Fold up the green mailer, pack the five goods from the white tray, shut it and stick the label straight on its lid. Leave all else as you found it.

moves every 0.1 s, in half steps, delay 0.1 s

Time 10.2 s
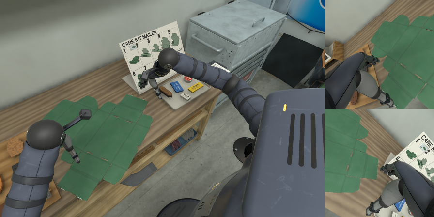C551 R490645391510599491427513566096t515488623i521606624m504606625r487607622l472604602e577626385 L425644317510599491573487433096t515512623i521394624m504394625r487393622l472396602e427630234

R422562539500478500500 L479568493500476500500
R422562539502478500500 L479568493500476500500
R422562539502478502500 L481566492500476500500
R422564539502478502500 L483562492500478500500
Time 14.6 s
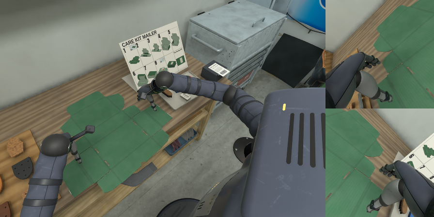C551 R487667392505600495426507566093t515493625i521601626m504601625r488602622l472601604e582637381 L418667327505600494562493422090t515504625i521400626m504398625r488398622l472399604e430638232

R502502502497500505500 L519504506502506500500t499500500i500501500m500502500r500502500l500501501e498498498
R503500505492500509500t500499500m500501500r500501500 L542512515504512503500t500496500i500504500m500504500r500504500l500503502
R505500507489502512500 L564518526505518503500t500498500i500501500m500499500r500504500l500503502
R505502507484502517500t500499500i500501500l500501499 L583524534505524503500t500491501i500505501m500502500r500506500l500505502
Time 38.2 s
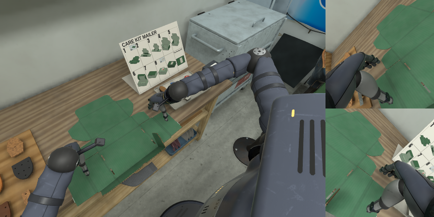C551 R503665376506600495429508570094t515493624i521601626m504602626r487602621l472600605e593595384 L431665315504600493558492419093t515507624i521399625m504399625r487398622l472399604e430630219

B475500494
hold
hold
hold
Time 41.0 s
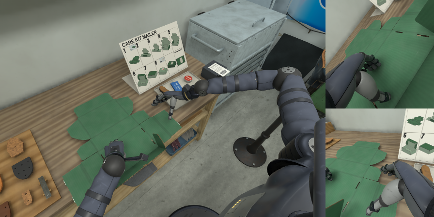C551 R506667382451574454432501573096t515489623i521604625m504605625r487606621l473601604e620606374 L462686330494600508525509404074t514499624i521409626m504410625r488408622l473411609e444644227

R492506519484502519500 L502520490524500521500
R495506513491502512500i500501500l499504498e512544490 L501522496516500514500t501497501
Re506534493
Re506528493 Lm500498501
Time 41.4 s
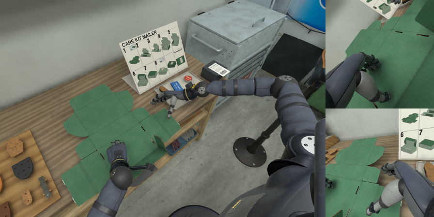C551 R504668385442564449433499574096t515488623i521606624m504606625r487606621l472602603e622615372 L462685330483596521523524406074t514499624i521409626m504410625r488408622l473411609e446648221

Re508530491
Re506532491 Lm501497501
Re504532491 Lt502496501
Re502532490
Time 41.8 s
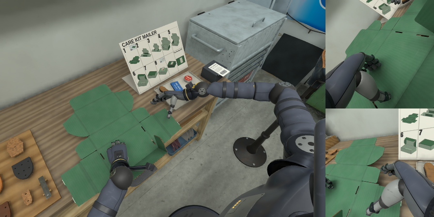C551 R504668385442564449433499574096t515488623i521606624m504606625r487606621l472604602e623622370 L462685330483596521523524406073t514498624i521409626m504410625r488408622l473411609e446649222

Re502536488 Lt503496500
Re501538488 Lt502498500m500498500
Re499540485 Lt501494500i500503500m500501500
Re497540485 Lt501489501i500506500m500503500
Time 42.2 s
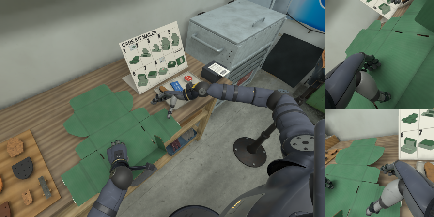C551 R504668385442564449433500574096t515488623i521606624m504606625r487606621l472604602e624629368 L462685330483596521523524406074t514498624i521409626m504409625r488408622l473410609e446649222

Rt500502501i500498501m500498500r500498500l500498501e495540485 Lt501491501i500504500m500502500
R495504505498500502500t500499500i500501500m500501500r500501500l501500500e495534487 L496524499509498506500t501493500i500501500m500501500
R494504509495500505500t500499500i500501500m500501500r500501500l500501500 L496522497519498514500t501494500i500499500
R488514510495500505500 L496522497521500519500t502495500i500498500
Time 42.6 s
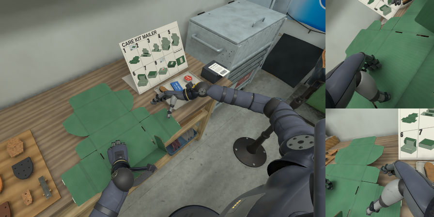C551 R504668385442562448433500574096t515488623i521605624m504606625r487606621l472604602e623638365 L463685329480595525522529407072t513499624i521413625m504410625r488408622l473410609e447649221

R480530508 L496522499517500516500t502496501m500500501
R472544506 L494522501512500509500i500498500
R468548506 Lt502497501
R468534497 Li500498500
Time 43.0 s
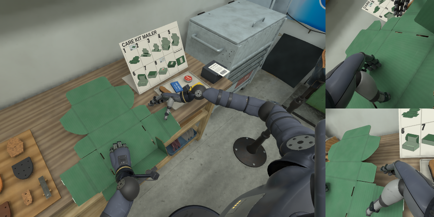C551 R500674386441560447433500574096t515487623i521605625m504606625r487607621l472603603e620642364 L463684329472590534519540410072t513498624i521411625m503410625r488408622l473410609e450654216

R469516483
R470500475502500498500 Lt502498500
R475492472503500496500
R485478474503502495500
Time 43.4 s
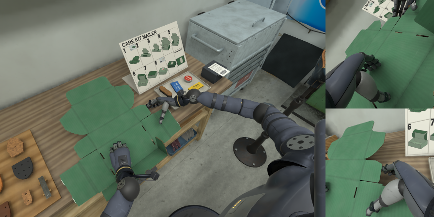C551 R494676382441561447433499574096t515488623i521605625m504606625r487607621l472603603e615645363 L463684329472589534519540410073t513499624i521410625m503410625r488408622l473410609e450654216

R499462477506500493500 Lt502498501m501499500
R500450469508498489500
R493450456511500486500
R479460446514500484500
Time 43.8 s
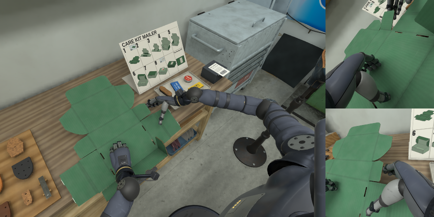C551 R494667375445568451433500575096t515488623i520605624m504606625r487607621l472603603e616641365 L463684329471589535519541411073t513499624i521410625m503410624r488408622l473410609e450654216

R466474446514498481500i501502499
R455490450517498479500
R446504458519500479500i502501500
R445518470519500477500
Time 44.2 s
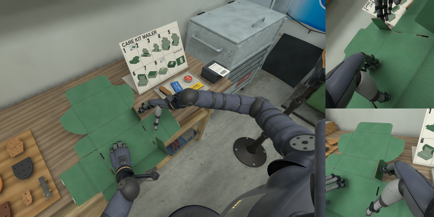C551 R488662363455580460433500575096t515488623i520604625m504606625r487607621l472603603e607640367 L463684329472589535519541411073t513499624i521410625m504410624r488408622l473410609e450654216

R452526484519500475500i502503499
R461530492521498476500
R468530495521498476500e436488501
R474526497519500477500i499500500
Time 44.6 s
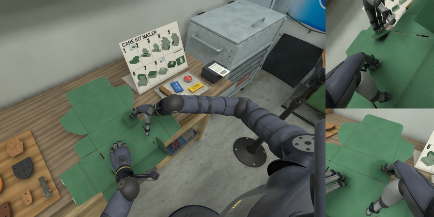C551 R479668360470592474433499574096t515488623i522606624m504606625r487607621l472603603e590641367 L463684329472590534519540410073t513499624i521410625m504410625r488408622l473410609e450654216

R480520500514500482500
R485516501508500489500
Lt502499500
R499504504496498501500 Lt503499500
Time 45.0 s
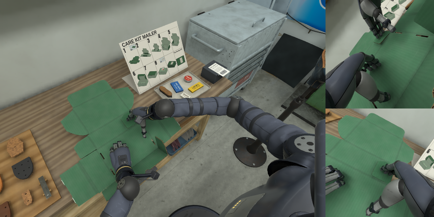C551 R477670359480597484434499575096t515488623i521606624m503606625r487607621l472603603e581639367 L464684329472590534519539410074t513498624i521410625m504409625r488408622l473410609e449654216

R495504503498500500500 L495504503500500500500
Rm501502500 Lt504498501
hold
hold
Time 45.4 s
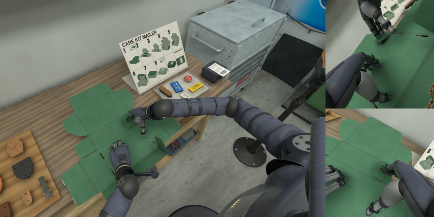C551 R476671360480597483434499575096t515488623i521606624m504606625r487607621l472603603e580640367 L463684329472591532519538409075t514499624i521410625m504409625r488408622l473410609e449653217

Lt503496501
hold
Lt504496501
R502500502 L495512503
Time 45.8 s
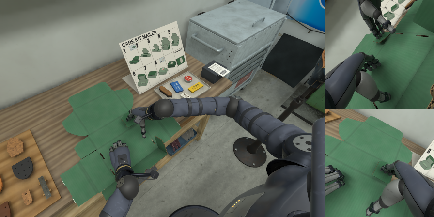C551 R476671360480597483434499575096t515488623i521606624m504607625r487607621l472603603e580639367 L463684329472590533519539410074t514499624i521410625m504409625r488408622l473409609e449653217

R507496504495498505500 L491520504506498501500
R515492507489498512500m499500500 L489526504508498502500t504495501
R524488511482500517500 L491526504t504494501
R528484512479500520500 Lt504493501
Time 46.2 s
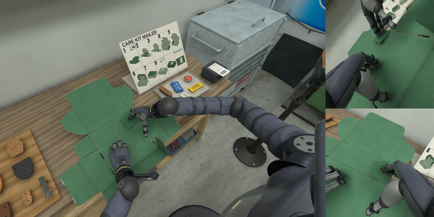C551 R479668360474594478433499574096t515488623i521606624m504607625r487607621l472603603e584640368 L463684329471589535519541411075t514499624i521410625m504409625r488408622l473409609e450654216

R528480512479500522500
R524482511479500520500 L491526504500498498500m500500501
R518486510485500515500m500499500 L489526506495498493500t505492500i500499500
R510490510492498511500t500502500i500499500r500497500l500499500 L488524508488500487500
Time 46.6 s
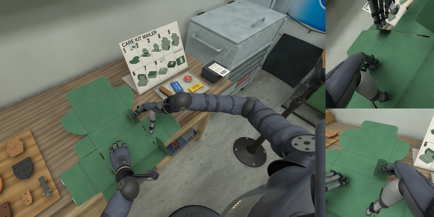C551 R485663361460585465434499575096t515488623i521606624m504607625r487607621l472603603e598641368 L463684329472590534519540410075t514499624i521409625m504408625r488408622l473409609e450654216

R499488516502496502500t500511503i500494502m500496501 L488524510479500481500
R490480527511492496500t500505501i500496501m500498500l500498501 L485524511474498476500t505492501m500502501
R488468538520490494500t500505501i500494501m500496500r500495500l499499501 L488522510472498476500t505492501
R489462545524488493500t500503500i500495500m500490500r500490500l499496502 L488522508474498476500
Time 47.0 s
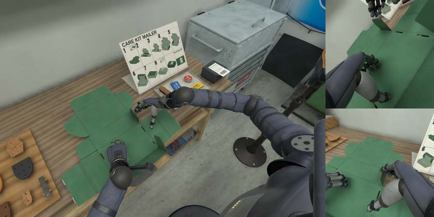C551 R485659365460586467430495572093t515495625i521601626m504604626r487604622l473598605e601639369 L462685330486597518524521405075t514499624i521409625m504408625r488408622l473409609e446649221

R489464541524488491500t500504500i500496500m500490500r500495500 L491520506480498479500t505491501
R490470529522488492500i500496500m500496500r500495500 L493510503485498485500t505491501
R490480510518488492500t500503500i500496500m500496500r500495500l500497501 L498488502m499502500e492482511
R492492490517488489500t500503500i500496500m500496500 L496466501499498496500t504493501l500498499
